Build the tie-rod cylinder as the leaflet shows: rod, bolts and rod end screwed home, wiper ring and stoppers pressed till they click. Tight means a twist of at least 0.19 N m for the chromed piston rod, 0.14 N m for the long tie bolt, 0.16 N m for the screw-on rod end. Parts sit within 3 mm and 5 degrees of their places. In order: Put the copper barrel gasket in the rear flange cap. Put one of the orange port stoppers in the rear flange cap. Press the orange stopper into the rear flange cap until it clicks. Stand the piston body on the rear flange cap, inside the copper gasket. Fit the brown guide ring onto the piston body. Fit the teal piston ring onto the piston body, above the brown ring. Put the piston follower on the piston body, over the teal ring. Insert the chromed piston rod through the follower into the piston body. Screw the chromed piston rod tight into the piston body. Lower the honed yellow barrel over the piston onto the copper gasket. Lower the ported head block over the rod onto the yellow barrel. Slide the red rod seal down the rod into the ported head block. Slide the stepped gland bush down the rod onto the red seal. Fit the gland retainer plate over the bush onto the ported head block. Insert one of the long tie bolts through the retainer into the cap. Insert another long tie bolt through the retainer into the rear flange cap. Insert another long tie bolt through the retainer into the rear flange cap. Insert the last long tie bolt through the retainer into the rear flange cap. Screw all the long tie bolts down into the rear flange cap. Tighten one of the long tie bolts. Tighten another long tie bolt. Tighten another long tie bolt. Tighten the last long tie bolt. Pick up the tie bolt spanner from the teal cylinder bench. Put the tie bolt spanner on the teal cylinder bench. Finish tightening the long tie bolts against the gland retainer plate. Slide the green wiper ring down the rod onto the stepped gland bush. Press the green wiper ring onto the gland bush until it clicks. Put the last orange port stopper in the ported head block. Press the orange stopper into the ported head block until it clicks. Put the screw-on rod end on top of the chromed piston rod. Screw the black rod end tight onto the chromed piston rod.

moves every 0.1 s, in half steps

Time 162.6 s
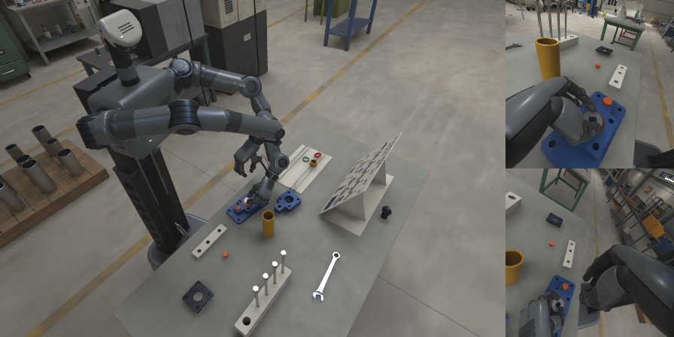C545 R480707451499600499415498447018t517528624i525563625m506562625r487540566e440619424 L479753452429570503493490599009t518471622i525437624m506455563r486457556e486654527

Rt500504500i499493500m500494500
Rt500504500i499493500m500494500
Rt500504500i499493499m500494499
Rt500505500i500495499m500494499
Rt500505500
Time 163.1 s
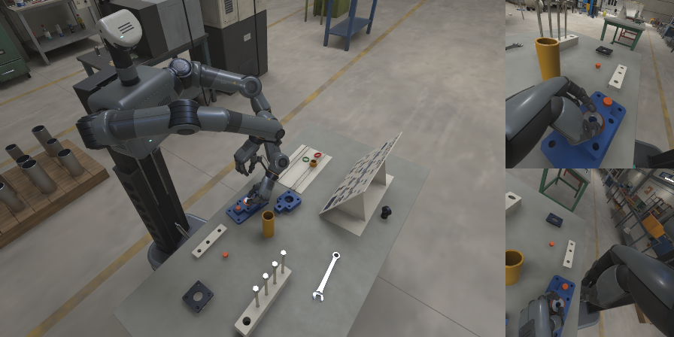C545 R480707451499600499415498447001t517535624i524552624m506552624r487540566e440619424 L479753452429570502493490599009t518471622i525437624m506455563r486457556e486654527

Rt500505500m500498500
Rt500505500i500499500
Rt500505500
Rt500503499i500498500m500498500
R500500500500504500500t501514495i499492497m500493497r500500498
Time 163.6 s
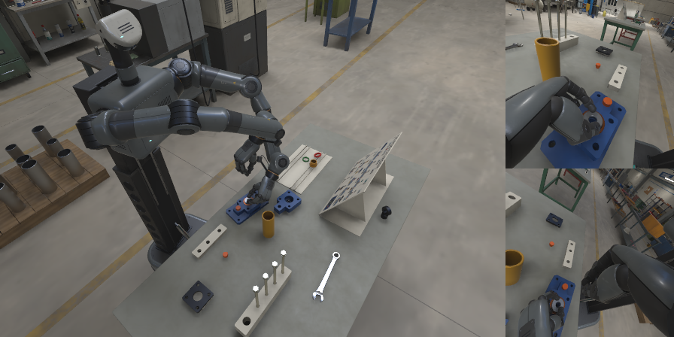C545 R480707451499600499415498448000t517540624i524552625m506551625r487540566e440619424 L479753452429570502493490599009t518471622i525437624m506455563r486457556e486654527

R500500498500542500500t503525488i499486494m500488493r500500497e502510487
R499500496498584500500t505534482i499482491m500485490
R499502496498604498500r500500497
R497502496500608498500t506531483m500487492r500500497
R495500497500610500500
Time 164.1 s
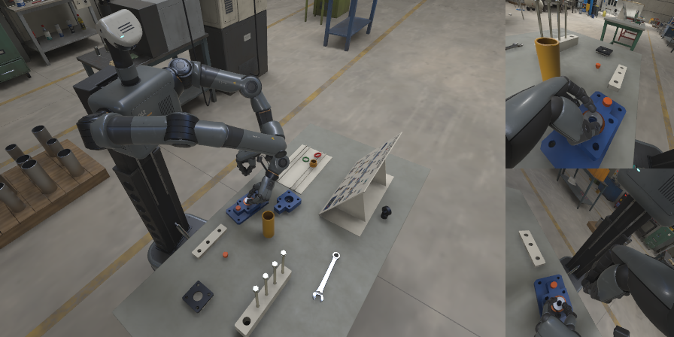C545 R480707451499600499404499526000t516544622i524551625m506548623r487540561e439623412 L479753452429570503493490599009t518471622i525437624m506455563r486457556e486654527

R496500499500610500500r500500497e473482416
R496500499500610498500
R496500499500610498500t505529484r500501497
R496500501500610498500
R496500503500610498500
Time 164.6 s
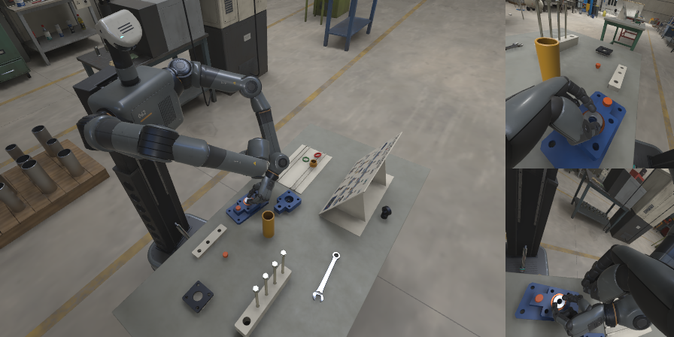C545 R479707451498600498463501593000t516544622i524551625m506548623r487541558e430616390 L479753452429570503493490599009t518472622i525437624m506455563r486457556e486654527

R498498502500610498500r500501499
R498498502500610498500
R499500504500608498500r500501499
R499500506499608496500r500501499
R499498506499608496500
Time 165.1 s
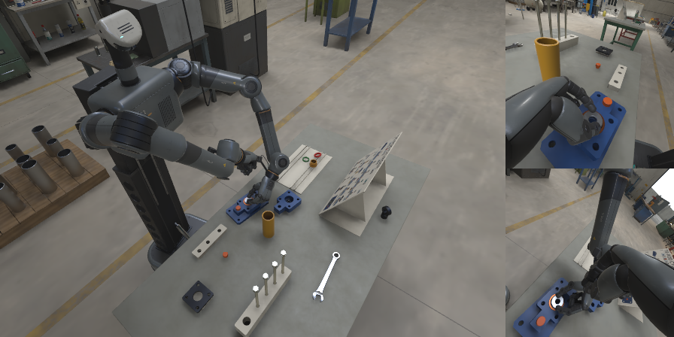C545 R478707452497600499561502580000t516544622i524551625m506548623r486542557e420602384 L479753452429570503493490599009t518472622i525437624m506455563r486457556e486654527

R501498504498608498500e511424579
R502500502498610498500
R504502499495610497500e525468587
R504500499493610497500e529490576
R502502498494610499500
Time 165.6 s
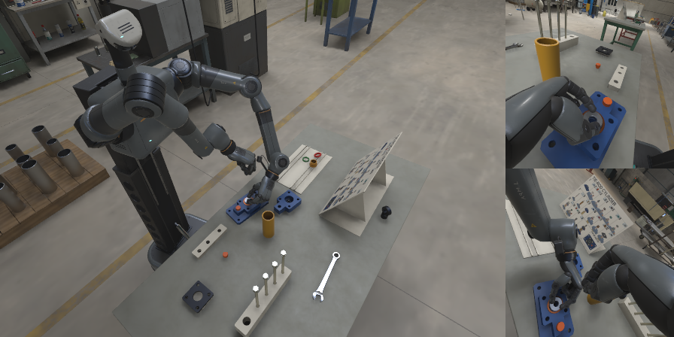C545 R479707453498600501599502489000t516544622i524551625m506548623r486543556e425590405 L479753452429570502493490599009t518471622i525437624m506455563r486457556e486654527

R502502498494608499500e529506586
R502502500494608499500
R502500502496608499500
R500500502496604499500e532554530
R498502500496568501500
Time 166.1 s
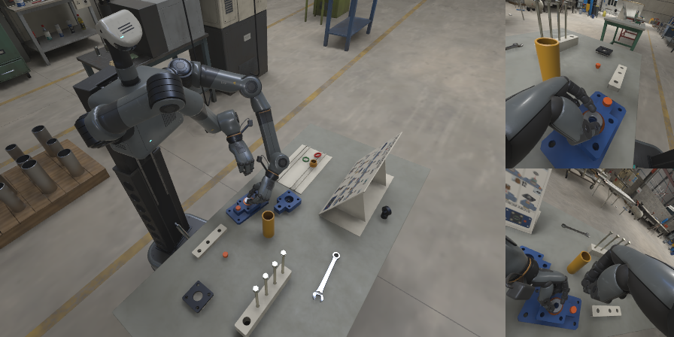C545 R480707453499600500538501407000t516544622i524551625m506548623r486543556e433597420 L479753452429570502493490599009t518471622i525437624m506455563r486457556e486654527

hold
R498500500498504500500
hold
hold
Rt505525487i499486493m500491494r500500501
Rt502506496i500500498m500504499r500499504
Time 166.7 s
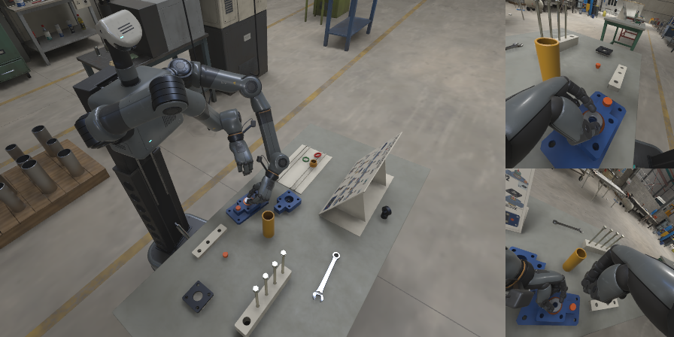C545 R480707453498600499533500406000t516544622i524551625m506548623r486543556e434599421 L479753452429570502493490599009t518471622i525437624m506455563r486457556e486654527

Rt501484502i501516501m500518502r500499505
Rt500476502i502519500m500522502r500497507
Ri501513500r500498507
Ri501509500m500510501r500499505
Rt500496500m500504500
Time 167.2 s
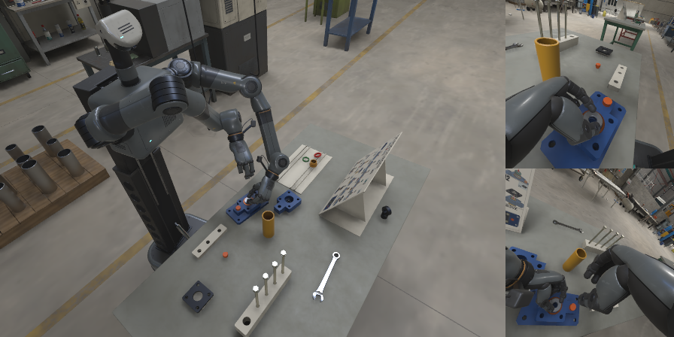C545 R480707453498600499534500406030t517523624i526569624m506570625r487540565e434599421 L479753452429570503493490599009t518471622i525437624m506455563r486457556e486654527

hold
hold
hold
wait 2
R502500500500476500500
R502500500502432502500
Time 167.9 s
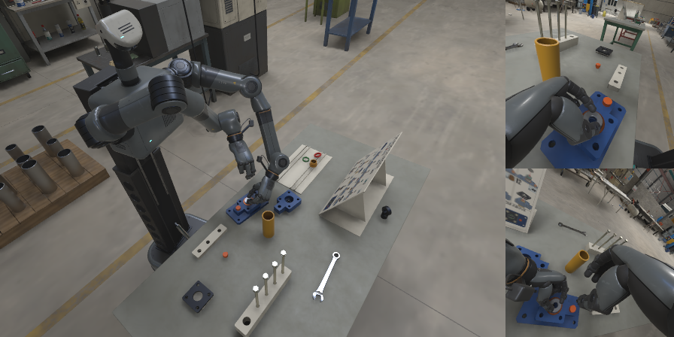C545 R480707453498600499547500412035t517521624i526572625m506572625r487540566e434599421 L479753452429570502493490599009t518471622i525437624m506455563r486457556e486654527

R498500498502402502500
R494500499502392502500e470466443
R494500499504392501500
R496500501504392501500e466490417
R496502499505390503500
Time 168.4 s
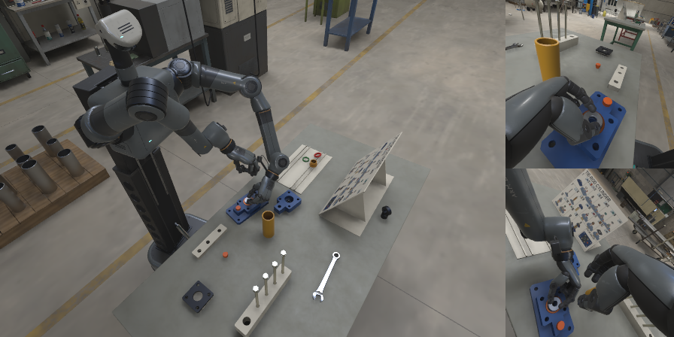C545 R479707453499600499598501482035t517521624i526572625m506572625r487540566e426592404 L479753452429570502493490599009t518471622i525437624m506455563r486457556e486654527

R495502497503390504500
R495502495504392501500
R497502494504390501500 L502502500
R499502494502390502500
R501500496503390504500
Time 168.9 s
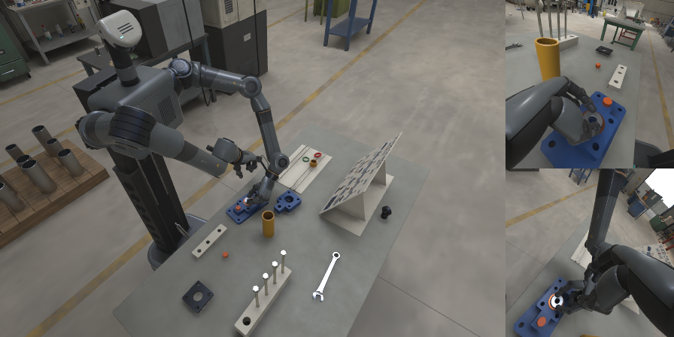C545 R478707452499600498558502581035t517521624i526572625m506572625r487540566e420599385 L479753452429570503493490599009t518472622i525437624m506455563r486457556e486654527

R503500495505392503500e519548492
R505502495505392503500
R505502493503392504500
R506500497502390502500
R506500499502390502500
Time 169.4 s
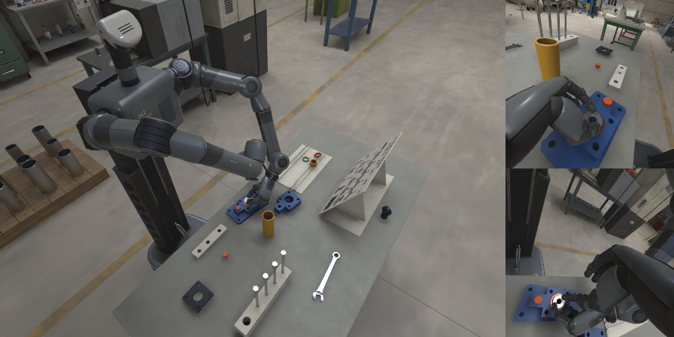C545 R478707451499600499460500592035t517521624i526572625m506572625r487540566e429611391 L479753452429570503494490599009t518472622i525437624m506455563r486457556e486654527

R506498501501390504500
R506500501501392504500
R507498503500392502500
R505498503500392502500e526540570
R505500505500390502500
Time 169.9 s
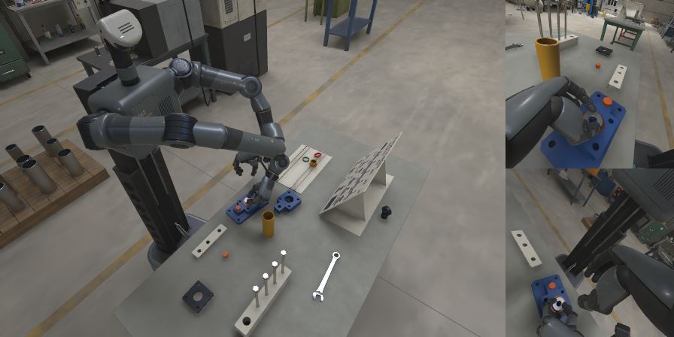C545 R479707451498600500401498514035t517521624i526572625m506572625r487540566e439622411 L479753452429570503494490599009t518472622i525437624m506455563r486457556e486654526

R505502503500392502500
R505500505500392502500
R503498504500416502500
R500498502500458500500
hold
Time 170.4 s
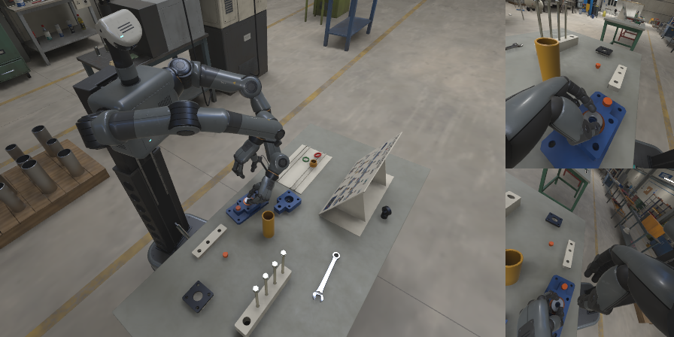C545 R480707451498600500415498447035t517521624i526572625m506572625r487540566e440620423 L479753452429570502494490599009t518472622i525437624m506455563r486457556e486654526

hold
hold
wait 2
R502502502
hold
hold
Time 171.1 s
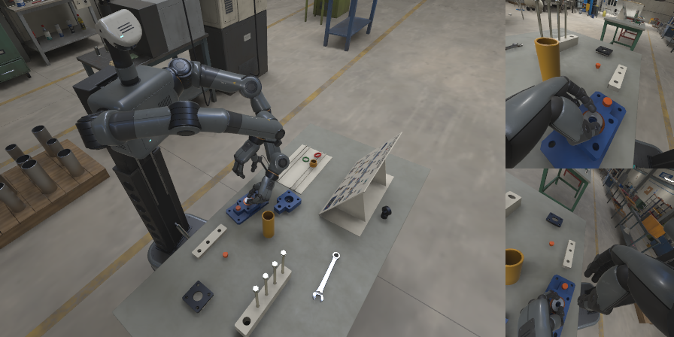C545 R480707452498600500415498447035t517521624i526572625m506572625r487540566e440620423 L479753452429570503494490599009t518472622i525437624m506455563r486457556e486654526

hold
Rt500507500i499494500m500495500
hold
Rt500507500i499494500m500495500
Rt500505500i499494500m500495500
Rt500505500i499494500m500495500
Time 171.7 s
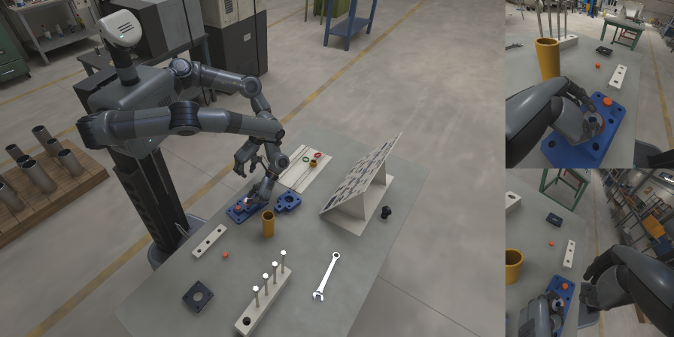C545 R480707452498600500415498447019t517529624i525564625m506565625r487540566e440620423 L479753452429570503494490599009t518472622i525437624m506455563r486457556e486654526

Rt500505500i499494500m500495500
Rt500505500i499494500m500494500
Rt500505500i499494500m500494500
Rt500505500i499493500m500494500
Rt500506500i499494500m500494500
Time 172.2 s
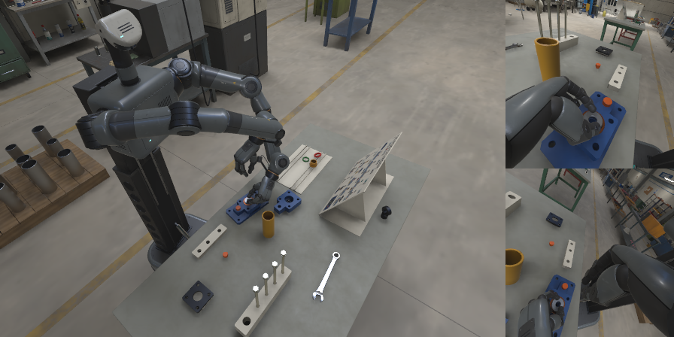C545 R480707452498600500415498447002t517537624i524555625m506557625r487540566e440620423 L479753452429570503494490599009t518472622i525437624m506455563r486457556e486654526

Rt500506499i500495499m500494499
Ri500496499m500497499
Rt502515494i499491496m500493496r500500498
Rt504526488i499486493m500489493r500500497
Rt505533482i498481490m500486491r500500497
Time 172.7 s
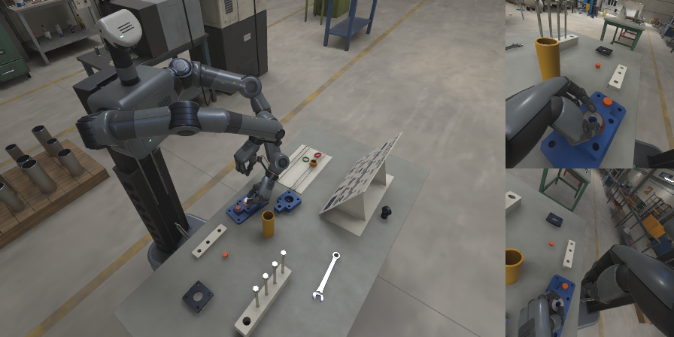C545 R480707452498600500415498447000t516544622i524551624m506550622r487540564e440620423 L479753452429570503494490599009t518472622i525437624m506455563r486457556e486654526

Ri499482491m500487493r500500497
R500500498498522500500r500500497
R500500498498564500500t506529484r500500497
R499502496500592498500r500500497
R499502494500600498500r500500497
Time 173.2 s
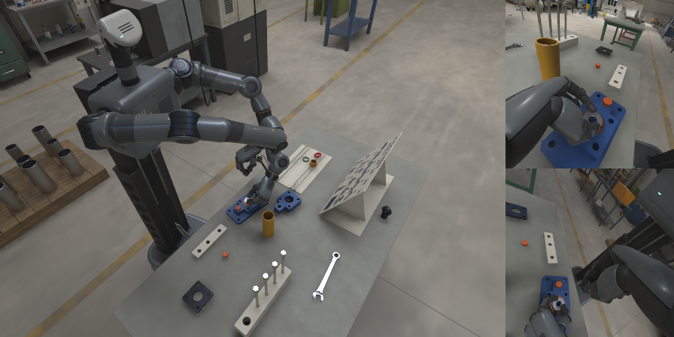C545 R480707451499600499401498485000t516545622i524551624m506549622r487540560e440624418 L479753452429570502494490599009t518472622i525437624m506455563r486457556e486654526

R497502496500602500500r500501497e487502431
R496500499500602500500
R496500499500602498500r500501499
R498500500500602498500r500501499
R498500500500602498500r500501499
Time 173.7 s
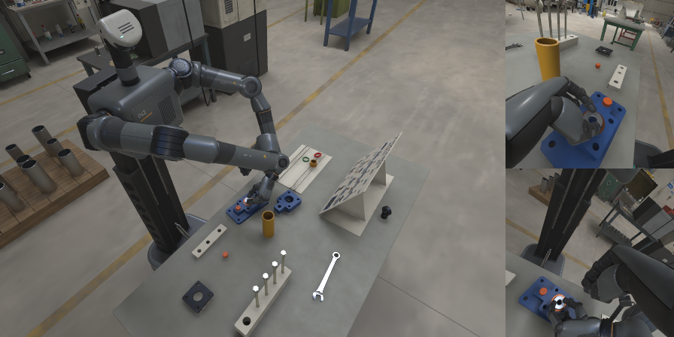C545 R479708451498600498438500578000t516545622i524551624m506549622r487542557e434621397 L479753452429570503494490599009t518472622i525437624m506455563r486457556e486654526

R496498501500602498500r500501499e453466426
R496498503500602498500
R498500502500602498500
R498500502500602498500
R499498504500602498500
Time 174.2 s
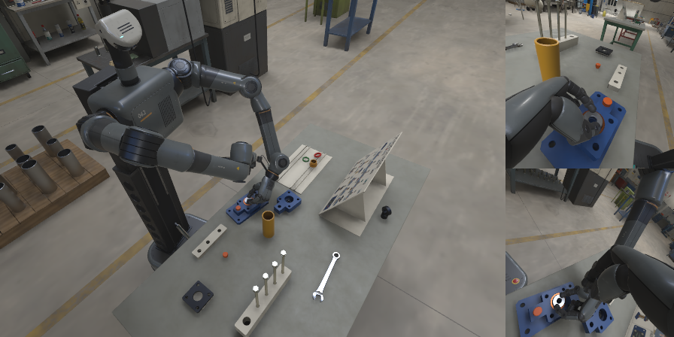C545 R478708451497600498519502598000t516545622i524551624m506549622r486543556e423611381 L479753452429570503494490599009t518472622i525437624m506455563r486457556e486654526

R499498504499602496500
R501498506499602496500
R501498506500600498500
R503500504498600498500
R502500500495588497500e517444599
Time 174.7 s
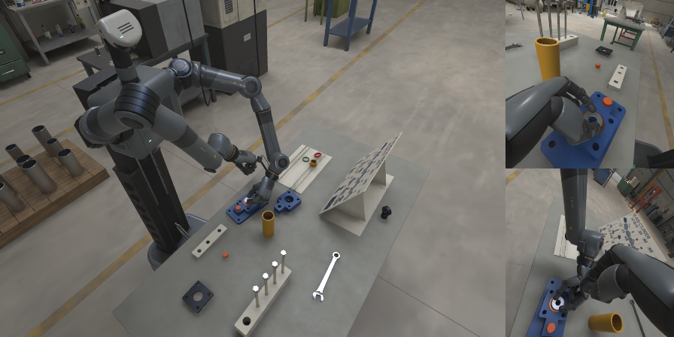C545 R478707453497600501591502541000t516545622i524551624m506549622r486543556e423592396 L479753452429570503494490599009t518472622i525437624m506455563r486457556e486654526

R501500496495564497500e511474559
R500500498496544499500e509498525
R500500498498538498500e510508508
R500502500498538498500e512510510
R502500502498538498500
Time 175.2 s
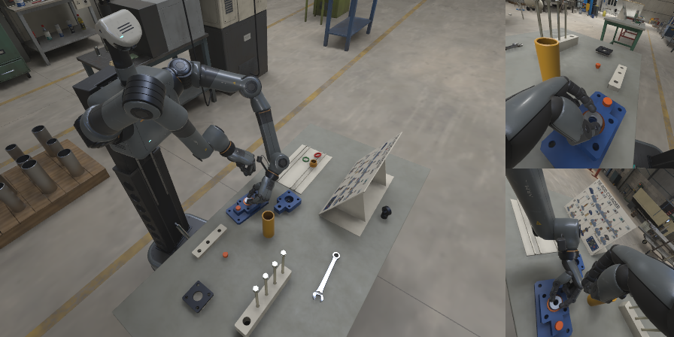C545 R479708453498600500600502491000t516545622i524551624m506549622r486543556e425590404 L479753452429570503494490599009t518472622i525437624m506455563r486457556e486654527

R502502502498538500500
R502500502498538500500
R502500502498538500500
R502500500498538498500e509500537
R502500500498538498500
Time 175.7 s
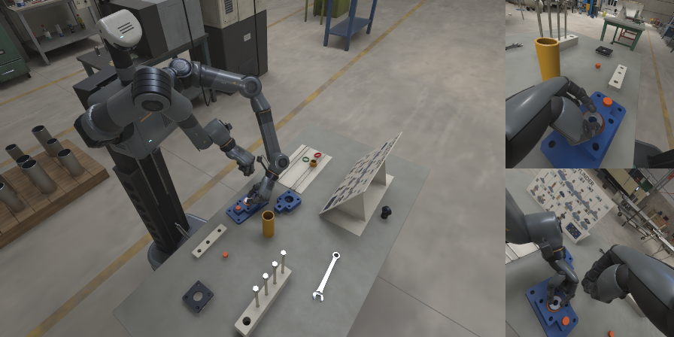C545 R479708453498600500591502459000t516545622i524551624m506549622r486543556e428590412 L479753452429570503494490599009t518472622i525437624m506455563r486457556e486654527

R502500502498538500500
R502500500498538500500
R504500499498538498500e509508527
R502500500498538500500
R502500502500538500500
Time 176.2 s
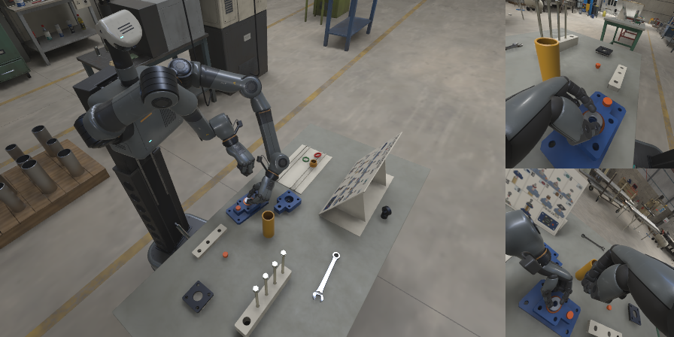C545 R479708453498600499568501427000t516545622i524551624m506549622r486543556e430592419 L479753452429570503494490599009t518472622i525437624m506455563r486457556e486654527

R502502500500536500500
R504500499498536498500
R502500500498538498500e516528499
R502500500498538500500
R504502497500538500500
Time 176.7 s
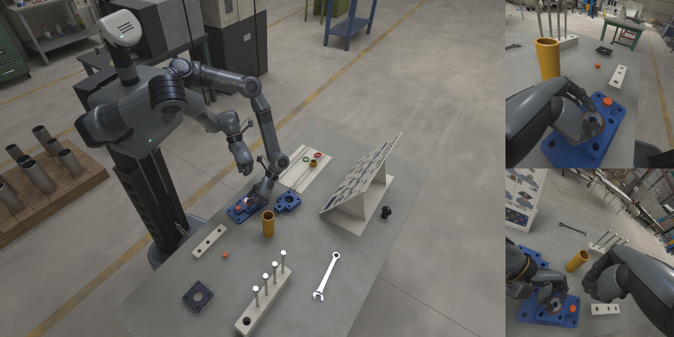C545 R480708453498600499538500408000t516545622i524551624m506549622r486543556e434598421 L479753452429570503494490599009t518472622i525437624m506455563r486457556e486654526

R502502500500538500500
R502500500500530500500
hold
hold
hold
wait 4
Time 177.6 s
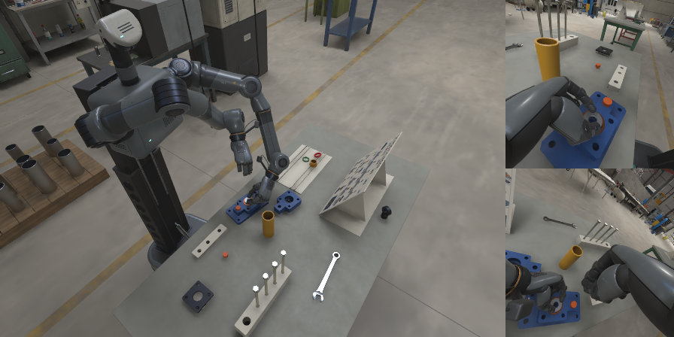C545 R480708453498600500522500402000t516545622i524551624m506549622r486543556e435601422 L479753452429570503494490599009t518472622i525437624m506455563r486457556e486654526

R502500498t505525487i499485493m500492495r500500501
Rt503506496i500499498m500504499r500499505
Rt501484501i501515500m500514501r500497507
Rt501476502i502518500m500518502r500499506
Ri501513500m500517502r500500506
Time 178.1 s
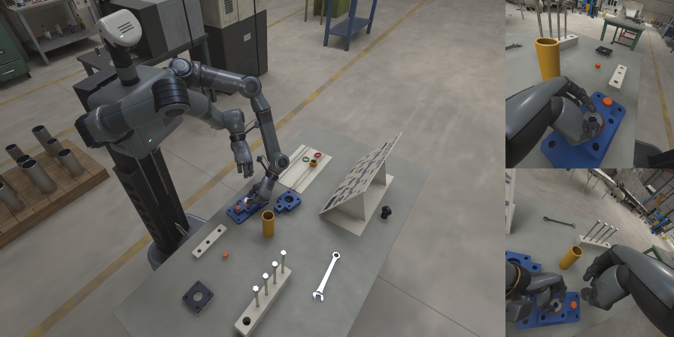C545 R480708452498600500522500402019t517529623i525566624m506564624r487541563e435601422 L479753452429570503494490599009t518472622i525437624m506455563r486457556e486654526

Ri501510500m500512501r500500504
hold
hold
hold
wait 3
R500500500500478500500
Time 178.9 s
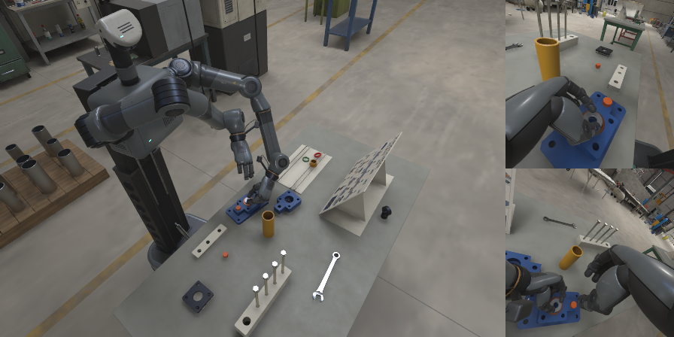C545 R480708452498600500522500402035t517521624i526573624m506573624r487540566e435601422 L479753452429570503494490599009t518472622i525437624m506455563r486457556e486654526

R500502500500438500500
R498500500500410502500
R496500501502400502500e473462456
R496500499502400502500
R496500499502398502500
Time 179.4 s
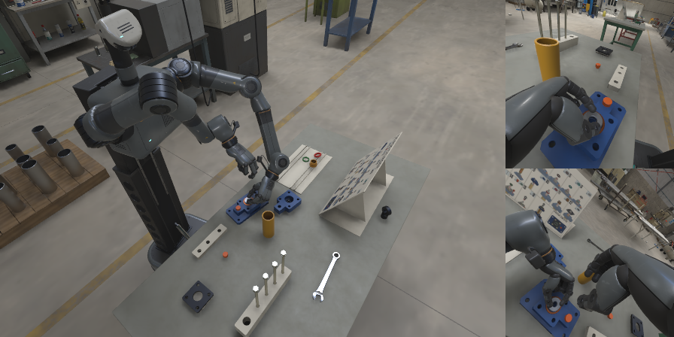C545 R479708453498600498584500446035t517521624i526573624m506573624r487540566e430593412 L479753452429570503494490599009t518472622i525437624m506455563r486457556e486654526

R496502499504400501500e469492425
R496502499505400503500
R497502496503400504500
R499500496502400502500
R499502494504398501500
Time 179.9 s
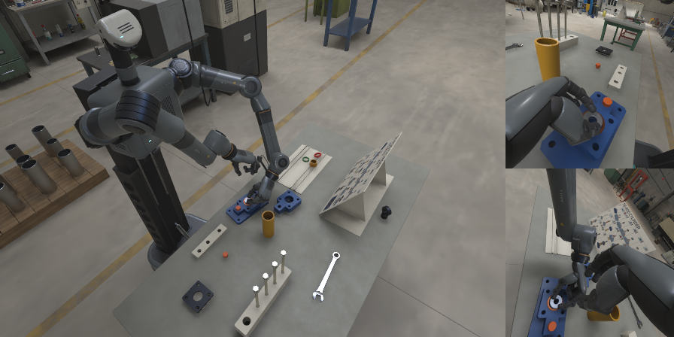C545 R478707453498600498593502536035t517521624i526573624m506573624r487540566e422595392 L479753452429570503494490599009t518472622i525437624m506455563r486457556e486654527

R501502494504400501500
R501502494502422502500
R501500496502462502500
hold
hold
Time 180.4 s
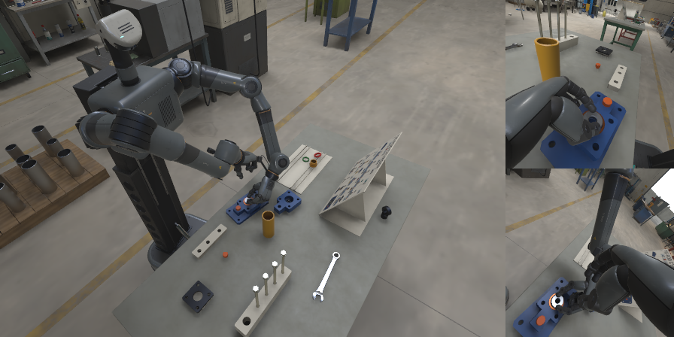C545 R478708452498600499560502580035t517521624i526573624m506573624r487540566e420601384 L479753452429570503494490599009t518472622i525437624m506455563r486457556e486654527

Rt500504500i500498500m500498500
Rt500506500i500496500m500496500
Rt500506500m500496500
Rt500505500i500496500m500496500
R502500500t500504500i500496500m500496500
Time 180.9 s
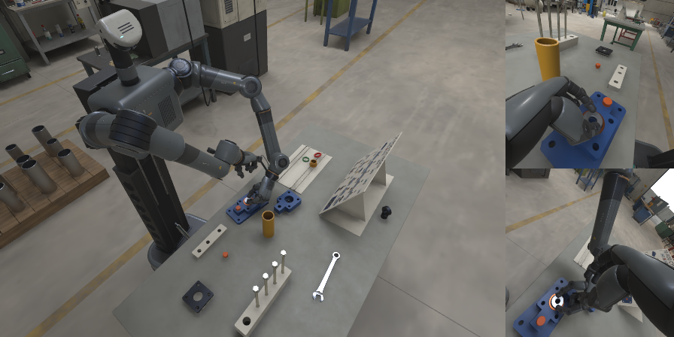C545 R478708452498600499561501580025t517527624i526569624m506569624r487540566e420601384 L479753452429570503494490599009t518472622i525437624m506455563r486457556e486654526

Rt500504500i500496500m500496500
Rt500504500i500496500m500496500
Rt500504500i500496500m500496500
Rt500504500i500496500m500496500
Rt500504500i500496500m500496500
